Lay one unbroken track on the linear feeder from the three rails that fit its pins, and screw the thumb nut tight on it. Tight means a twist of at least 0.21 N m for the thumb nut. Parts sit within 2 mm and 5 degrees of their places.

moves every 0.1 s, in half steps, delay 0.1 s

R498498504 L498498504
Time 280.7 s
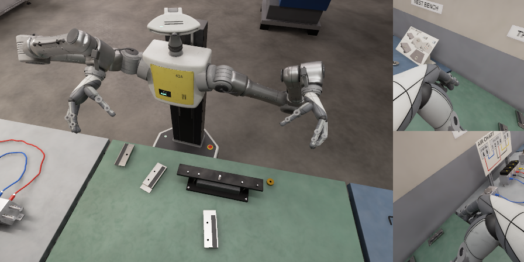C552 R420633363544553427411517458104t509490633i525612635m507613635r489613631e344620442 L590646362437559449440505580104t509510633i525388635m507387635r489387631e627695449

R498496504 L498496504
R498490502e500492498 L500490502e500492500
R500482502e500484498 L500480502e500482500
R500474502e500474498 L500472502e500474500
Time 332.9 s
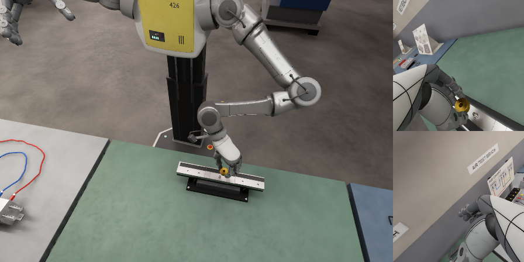C552 R420556363544553427411517458104t509490633i525612635m507613635r489613631e344542442 L528686346500600498428501569021t516468634i526430636m506433635r488437632e593631393

Lt501479493i497517494
L500504502t501479493
Lt501479493
L498498502t501479493
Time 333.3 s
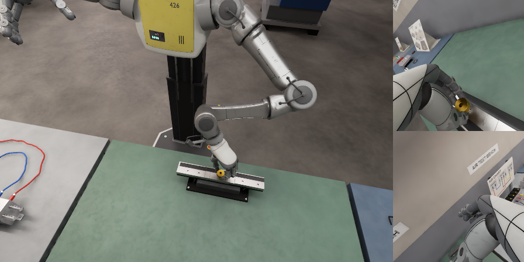C552 R420555363544553427411517458104t509490633i525612635m507613635r489613631e344542442 L528689346500600500428500569021t516468634i525430636m507433635r488437632e593632393

Lt501478493
L500498502t501478493
L500500500500500498500t501478493
L500504500t501479493
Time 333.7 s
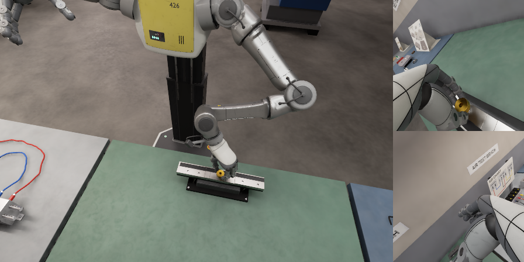C552 R420555363544553427411517458104t509490633i525612635m507613635r489613631e344542442 L527689346500600500428500569021t516468634i525430636m507433635r488437632e592632393

L500508502t501479493
L500508504t501479493
L500508502t501478493
L500506502t501478493
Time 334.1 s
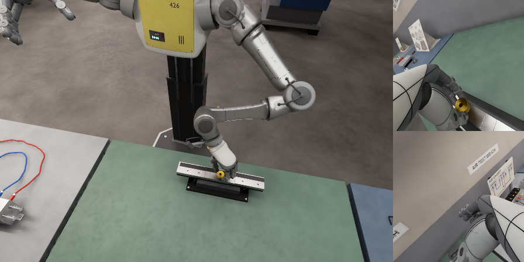C552 R420555363544553427411517458104t509490633i525612635m507613635r489613631e344542442 L527691346501600500428500569021t516468634i525430636m507433635r488437632e592633393

L500504502t501478493
Lt501478493
Lt501478493
Lt501478493
Lt501478493
L500500502500508500500t501478493
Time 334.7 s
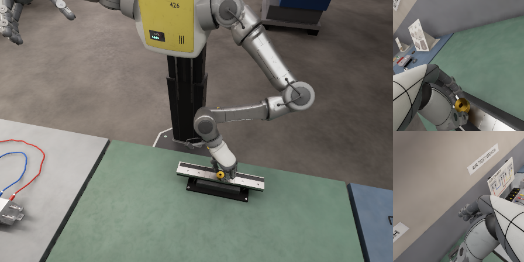C552 R420555363544553427411517458104t509490633i525612635m507613635r489613631e344542442 L528692346501600500428501569021t515468634i525430636m507433635r488437632e592633393

L500500500500546500500t501478493
L500500500500588500500t502478493e567428520
L502500500500612502500t502477492
L502500500500618502500t502477492
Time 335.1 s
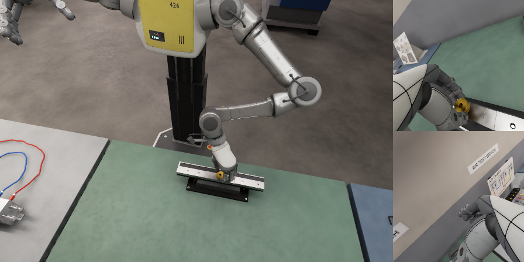C552 R420555363544553427411517458104t509490633i525612635m507613635r489613631e344542442 L528692346501600500461501592021t515469634i525431636m506433635r488437632e602622397

L500500500502620502500t502476492e564402532
L500500500502618502500t502476492i498517494m500505498
L498500500502618502500t502475492
L498500502502614502500t502475491
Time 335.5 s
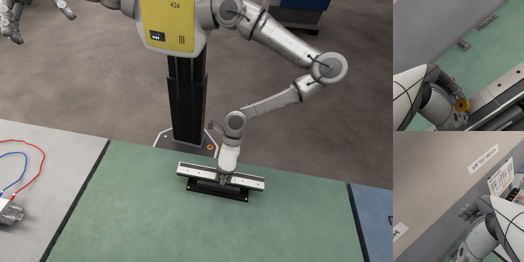C552 R420555363544553427411517458104t509490633i525612635m507613635r489613631e344543442 L528692346502600500541499591021t515469634i526431635m506433635r488437632e612603401

L498498502500592502500t502476492e485422465
L498498502500566504500t502476492
L498500502502552502500t502476492
L496500504502550500500t502476492
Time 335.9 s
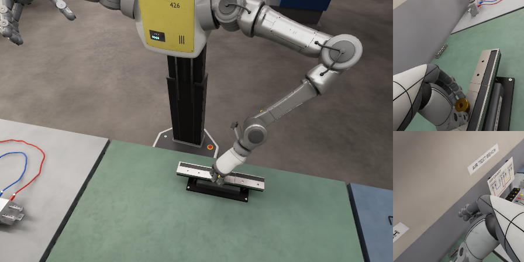C552 R420555363544553427411517458104t509490633i525612635m507613635r489613631e344542442 L528692345500600499586500552021t515469634i526431635m506433635r488437632e609589394

L496500504502550500500t502476492
L496500502500550500500t502476492
L498500500500548500500t502476492
L498498500500548498500t502476492m500504499e403442432
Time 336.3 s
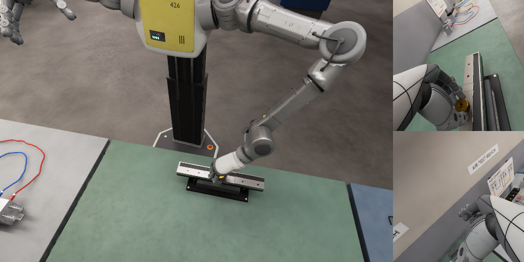C552 R420555363544553427411517458104t509490633i525612635m507613635r489613631e344542442 L527692345499600499598501519020t515469634i526431635m506434634r488437632e594572380

L498498500500550498500t502476492e430476452
L496498500500568498500t502476492e441506459
L496500502502594498500t502476492e432520454
L496500504502612496500t502477493i497516495m500503499e424530451
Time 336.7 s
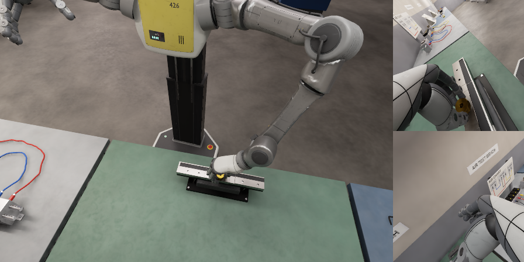C552 R420555363544553427411517458104t509490633i525612635m507613635r489613631e344542442 L527692345499600498597500476020t515469634i526431635m506434635r488437632e582571372

L496500502502616496500t502478493e431544458
L496500504502618496500t502478493i497516495e439554465
L498500504502618498500t502479493e446558471
Re500502496 L498500504500618498500t502480494i497516495e450558476
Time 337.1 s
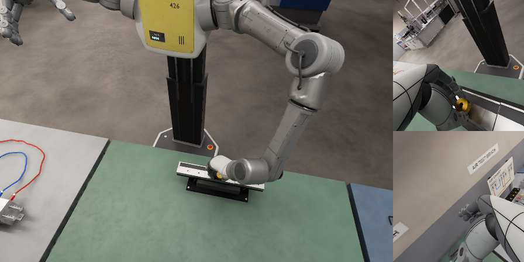C552 R420556363544553427411517458104t509490633i525612635m507613635r489613631e344542442 L527692345499600499549500413020t515468634i526430636m506433635r488437632e571579365

L498500504500616496500t502480494e442542475
L498500504500616496500t502480494
L498500504500618496500t502481494
L500500504500618498500t502481494i498516495e441492483
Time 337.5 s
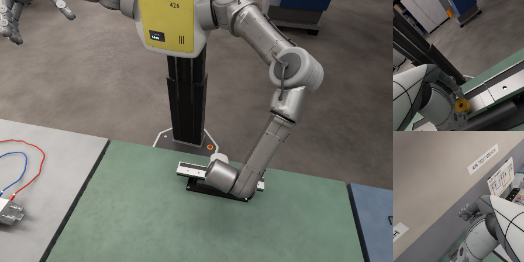C552 R420555363544553427411517458104t509490633i525612635m507613635r489613631e344542442 L527692346499600500469500405021t515468634i525430636m506433635r488437632e559582361

L500500504500618498500t502481494
L500500502500590498500t502480493i497516494
L500500502498546498500t502479493i497517494
Lt502479493
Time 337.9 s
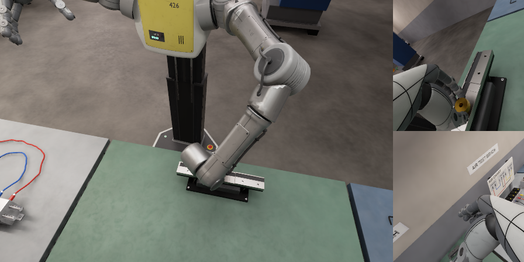C552 R420555363544553427411517458104t509490633i525612635m507613635r489613631e344542442 L527692346500600500415500447021t515468634i525430636m506433635r488437632e553579359

Lt502477493i498518494m500505498
Lt502477493
L500500500t501489497i499509498m500502499
L502498498500502500500t500501500i499500500m501500500
L504498498500474502500m500499500r500499500
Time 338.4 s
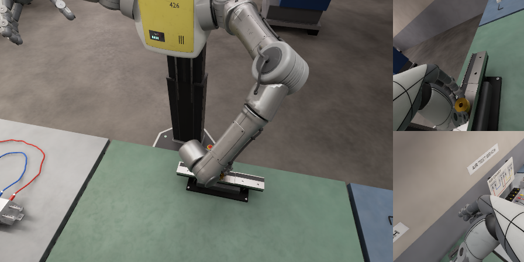C552 R420555363544553427411517458104t509490633i525612635m507613635r489613631e344542442 L527692346501600500414500449021t515468634i525429636m506432635r488437632e552579359

L504500500500430502500t500501500i500499500
L504500500500396502500m500499500r500498500
L504500500500384502500t500501500i500499500m500499500r500498500
L502500500500382502500t499504499i500496499m500495499r500494500e564530522
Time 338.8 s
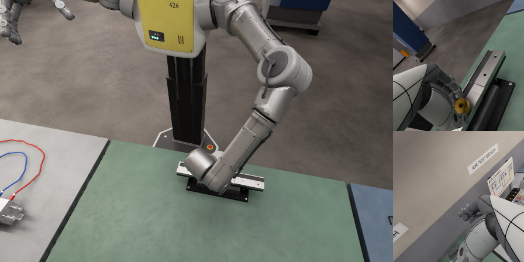C552 R420556363544553427411517458104t509490633i525612635m507613635r489613631e344542442 L527692346500600500450500413026t515471634i525428636m506430636r488435632e562585361

L502498502500382502500t499504499m500494499r500492500
L502498502500382502500t500502500i500498500m500495500r500491500
L502498504500382502500m500498500
L502498502500380502500e588502548
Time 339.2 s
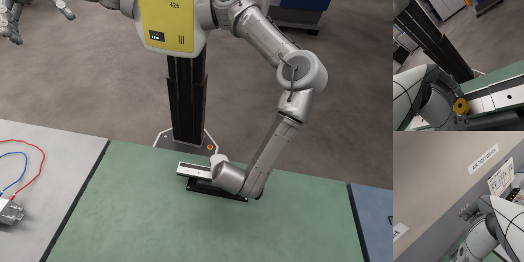C552 R420555363544553427411517458104t509490633i525612635m507613635r489613631e344542442 L527692346501600500530500405034t514475634i525424636m506424635r488426632e577588368

L502498502500380502500
L502498502498382502500
L500496504498382502500m500501501
L500496504498382504500
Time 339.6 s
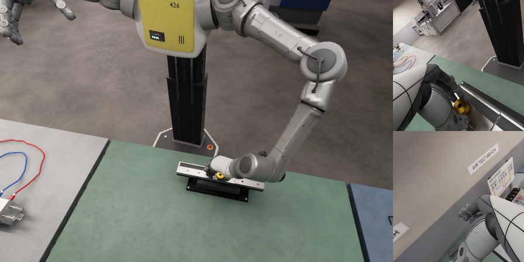C552 R420555363544553427411517458104t509490633i525612635m507613635r489613631e344542442 L527692346502600500591499458034t515474634i525425636m506424635r488424632e594585379

L500496504498382504500
L502496502498382502500
L500496502498382502500
L498498504498382502500
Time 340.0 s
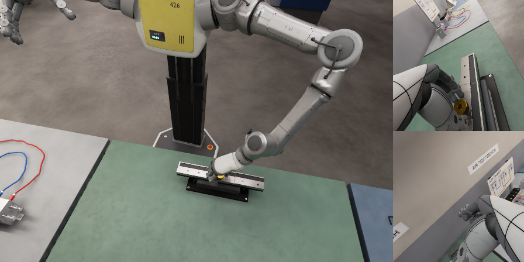C552 R420555363544553427411517458104t509490633i525612635m507613635r489613631e344542442 L527692346500600501592499539033t515474634i525425636m506425636r488424632e604583388

L498498504498382500500
L500498504498382498500
L500498504498382498500
L501498506498382498500e454550456
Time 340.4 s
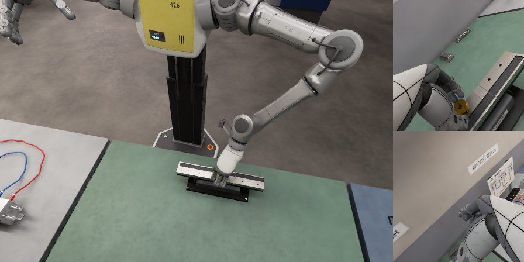C552 R420555363544553427411517458104t509490633i525612635m507613635r489613631e344542442 L527692345499600501534499594033t515474634i525425636m506425636r488424632e602588387

L500498504498382498500i500502500m500501500r500501500
L499498506498412496500t500497501i500505500m500505500r500504500
L497498506498456496500t501496501i500506500m500506500r500506500
L500498504498486496500t501495500i500506499m500506499r500506500
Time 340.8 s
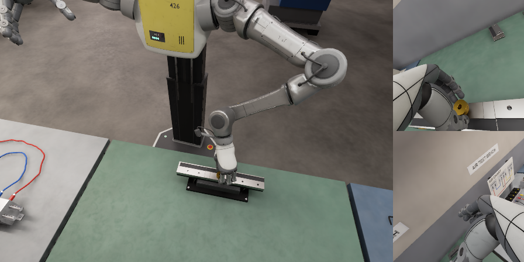C552 R420556363544553427411517458104t509490633i525612635m507613635r489613631e344543442 L527692346499600500466499594029t515473634i525428636m506428636r488427632e594596380

L502498504500496498500t501494500i500504500
L502498504500498498500t501487496i499507498m500504498r500506500
Lt502477492i498513495m500507497
L500498502500526500500t502474491i498515495m500508497e511482507
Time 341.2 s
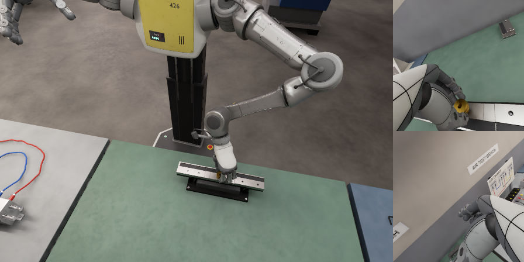C552 R420555363544553427411517458104t509490633i525612635m507613635r489613631e344543442 L527692346500600500463500593022t515469634i525431636m506431635r488434632e593596379

L500498500500572500500t502478492i498514495
L500498502500604500500t502477492e554454545
L500498502500616502500t502477492
L500498502500618502500t502477493i498512496e539456537
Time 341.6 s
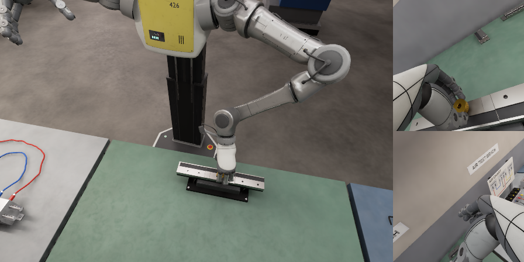C552 R420555363544553427411517458104t509490633i525612635m507613635r489613631e344542442 L527692346501600500513500599021t515469634i525432635m506431635r488436632e602589386

L500496502500620502500t502478493m500506498
L500496502500618502500t502478493
L500498502500618502500t501479493
L500498502502618502500t501479494i499511497
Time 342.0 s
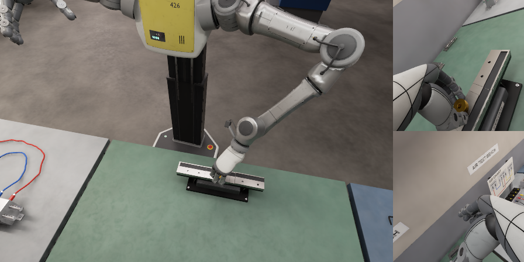C552 R420555363544553427411517458104t509490633i525612635m507613635r489613631e344543442 L527692346501600499582500557021t515469634i525432635m506431635r488436632e605583389

L500498502502618500500t501480494e461512459
L498498502502618500500t501480494
L498498502502618500500t501481494
L498498502502618498500t501482495i498510497
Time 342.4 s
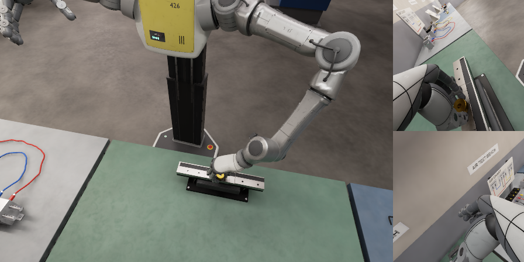C552 R420555363544553427411517458104t509490633i525612635m507613635r489613631e344543442 L527692346500600499597500477021t515469634i526432635m506431635r488436632e596586381

L498498502500618498500t501482495e407512432
L498498502500616498500t501482495m500506498
L498498502500616498500t501482495
L498498502500618496500t501483495
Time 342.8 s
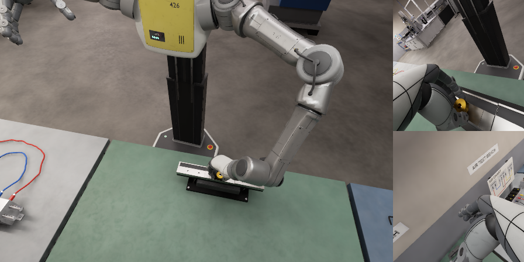C552 R420555363544553427411517458104t509490633i525612635m507613635r489613631e344542442 L527692346499600499550500413021t515469634i525432635m506431635r488436632e579588369

L498498504500618496500t501483495m500505498e400492453
R500498504 L498498504500618496500t501483495
L498498504500618496500t500483495
L498498504500618496500t500482495
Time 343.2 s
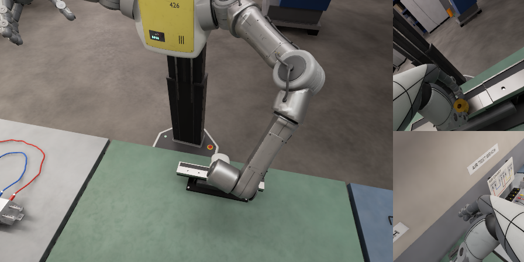C552 R420556363544553427411517458104t509490633i525612635m507613635r489613631e344542442 L527692346499600500469499405021t515469634i525432635m506431635r488436632e562585362

L498498504500618498500t500482495
L498498504500590498500t500482495
L498498504500546498500t500482495
Lt500483495
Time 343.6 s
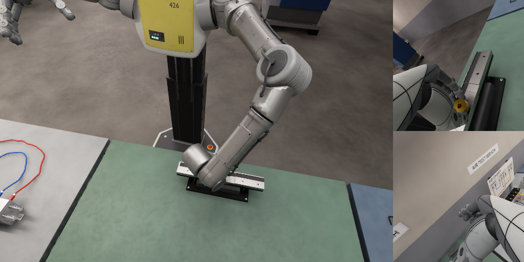C552 R420555363544553427411517458104t509490633i525612635m507613635r489613631e344542442 L527692346500600500415500447021t515469634i525432635m506431635r488436632e554580360

L500498504t500483495
Lt500484495i498510497
Lt500492498i499505499m500503499
L500498504500502500500t500499500i501500500m500499500
L500498504500474500500t500501500i500499500r500499500e500506500
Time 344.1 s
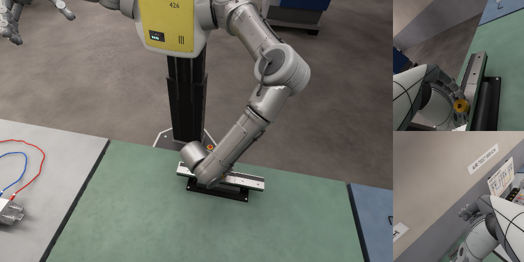C552 R420555363544553427411517458104t509490633i525612635m507613635r489613631e344542442 L527692346500600500414500448022t515469634i525431636m506431635r488436632e554580359

L500498504500430500500m500499500
L500498502500396500500t500501500i499499500m500499500r500498500
L502498500500384500500m500498500r500498500
L504500500500382502500t499504500i500495500m500495500r500494500
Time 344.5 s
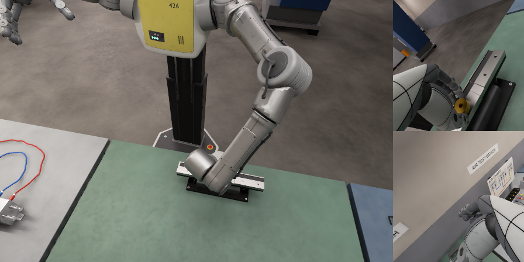C552 R420555363544553427411517458104t509490633i525612635m507613635r489613631e344542442 L527692346501600500451500413026t515471634i526428636m506429635r488435632e561585361

L502500502500382502500t500503500i500495499m500496500r500492500
L502498502498384502500i500497500r500492500e581516535
L502498504498382502500
L502496502498382502500
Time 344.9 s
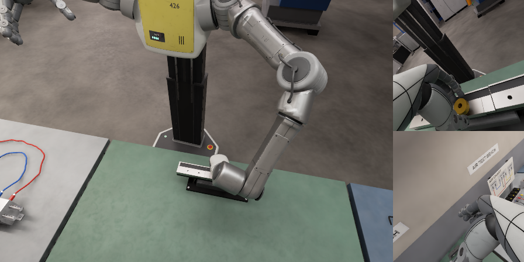C552 R420555363544553427411517458104t509490633i525612635m507613635r489613631e344542442 L527692346501600500531500405034t514474634i525424636m506425635r488426632e578588368

L502498502500382502500e586494553
L502496502500382504500
L502498504498382504500
L500498504498384502500
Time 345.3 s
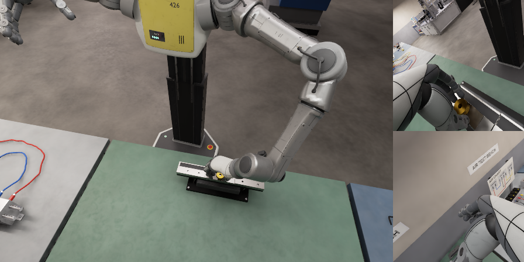C552 R420555363544553427411517458104t509490633i525612635m507613635r489613631e344542442 L527692346501600501591499459034t514474634i525424636m506425635r488425632e595586380

L500496504498384502500
L500496502498382502500
L500496504498382502500
L498496504496384502500
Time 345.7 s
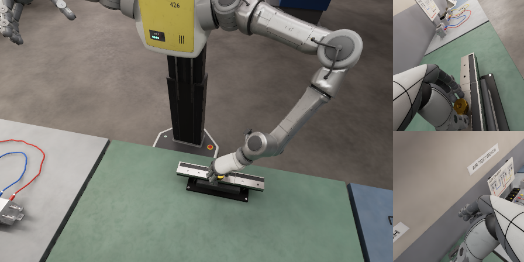C552 R420555363544553427411517458104t509490633i525612635m507613635r489613631e344542442 L527692346500600501592499539034t514474634i525424636m506425635r488425632e604583388

L498496504496382500500
L498498504498382500500
L498498504498384498500e469542467
L500500504498384498500e450544452
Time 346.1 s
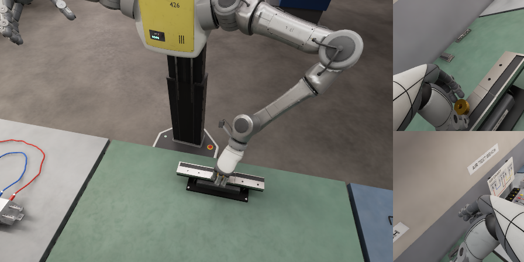C552 R420555363544553427411517458104t509490633i525612635m507613635r489613631e344542442 L527692346499600501533499594034t514474634i525424636m506425635r488425632e602588387

L498498504498384496500t500498500i499502500m501501500r500501500
L497496506498412496500t501495500i499506500m501504500r500505500
L497496506498456496500t501494500i500507500m500505500r500506500
L500498504498486496500t501495500i500506500m500505500r500506500
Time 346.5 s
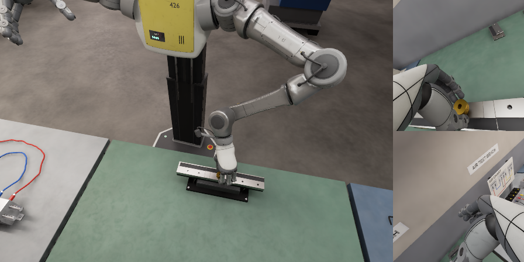C552 R420556362544553427411517458104t509490633i525612635m507613635r489613631e344542442 L527692346499600501465499594028t515471634i525428636m507427636r488428632e594595380

Lt501492498i500506498m500502499r500505500
L500498502500498500500t502478492i498513495m500505497r500504500
Lt504466486i497520492m499509496
L498498500500528500500t503470488i498518493m499508497e509486507
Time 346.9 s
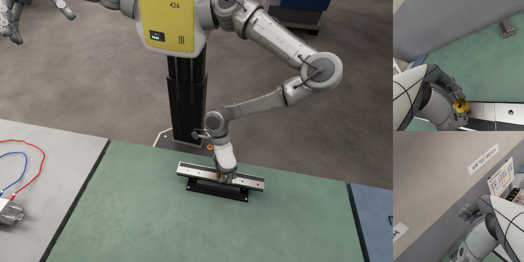C552 R420555363544553427411517458104t509490633i525612635m507613635r489613631e344542442 L527692346499600500462499593022t515469634i525431635m507430635r488434632e593596379

L500496500498572500500t503469488i498520493m500509497r500501500
L500496500498604500500t503470488i498519493e553454543
L500496500500616500500t503470489i497517494m500508498
L500496500500620502500t502473490i497516495m500507498
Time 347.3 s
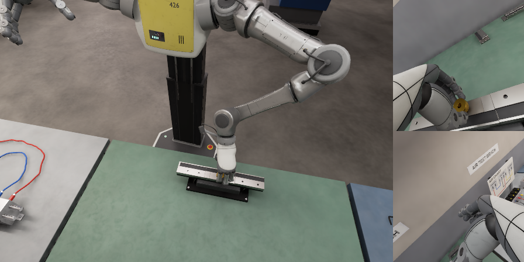C552 R420555363544553427411517458104t509490633i525612635m507613635r489613631e344543442 L527693346501600500513500599021t516468634i526432635m506431635r488435632e601588386

L500496500500620502500t502475491i497515495m500506498e524464526
L500496502500618502500t502477492i498513496m500505498
L498498502500618502500t501479493i498513496m500504498
L498498502502618502500t501480494i499512496
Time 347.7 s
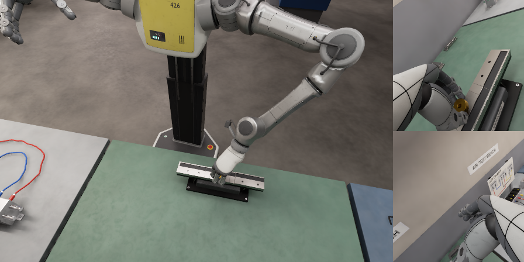C552 R420555363544553427411517458104t509490633i525612635m507613635r489613631e344543442 L527693346501600500582500557021t515469634i525431635m506431635r488435632e605584389

L498496502502618500500t501481495i499511497
L498496502502618500500t501480494i498512496
L498498502500618500500t501479494i498512496
L498498502500618500500t501480494
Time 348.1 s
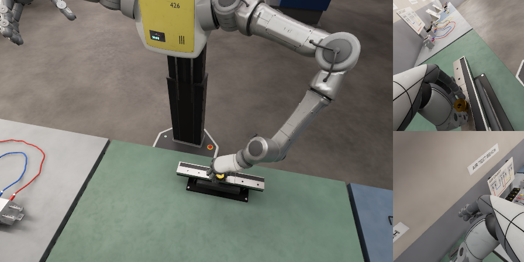C552 R420555363544553427411517458104t509490633i525612635m507613635r489613631e344542442 L527693346500600500597500478022t515469634i525431636m506431635r488435632e596586381

L498496502500618498500t501479494i498513496
L498498502502618498500t501479493
L496498502502618496500t501479493e395504439
L496498504500618496500t501479493
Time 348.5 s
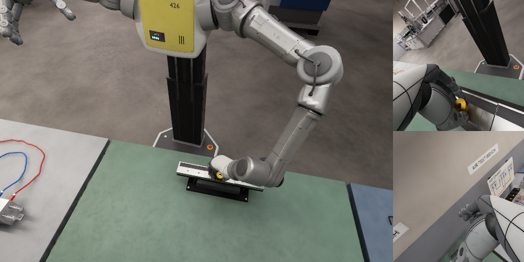C552 R420555363544553427411517458104t509490633i525612635m507613635r489613631e344542442 L527693346499600500550501413022t515468634i525431636m506430635r488435632e579589369

L496498504500620498500t501479493
L498498504500618498500t501479493i498514495
L498498504500618496500t501478493e412480468
L497498506498618496500t501478492m500505498
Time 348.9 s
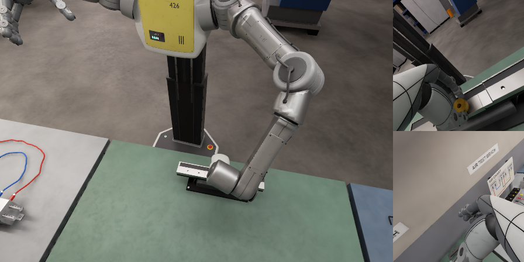C552 R420555363544553427411517458104t509490633i525612635m507613635r489613631e344542442 L527693346499600500470499405022t515468634i525431635m506430635r488435632e563586362

L498498504500618498500t501477492
L500496504500590498500t501477492i498515495m500506498
L500496504500546498500t501476492i498516495
Lt501475491
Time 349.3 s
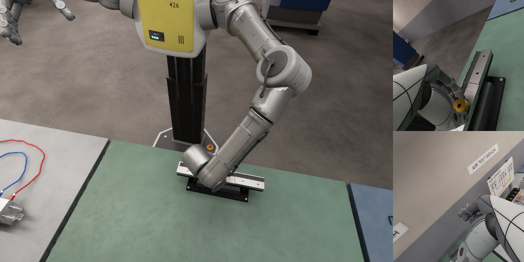C552 R420556363544553427411517458104t509490633i525612635m507613635r489613631e344542442 L527693346499600500415499447021t516468634i525431635m506430635r488435632e555580360

Lt501475491
Lt500477492i498515495
L500498504500502500500t500489497i499507498m500503499
Lt500501500i500499500m500499500
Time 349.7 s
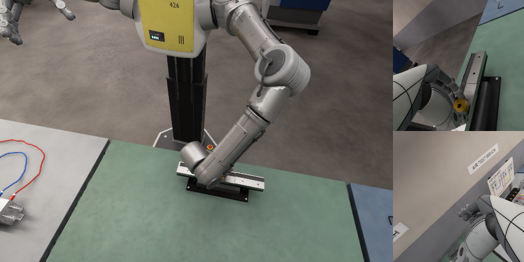C552 R420555363544553427411517458104t509490633i525612635m507613635r489613631e344542442 L527693345500600500415500448022t516468634i525431636m506430635r488435632e554580359

L500498504500474500500r500499500
L500498504500430500500m500499500
L502498502500396500500t500500499i499500500m500499500r500498500e539534509
L502498502500386500500t500501500i500499500m500498500r500498500
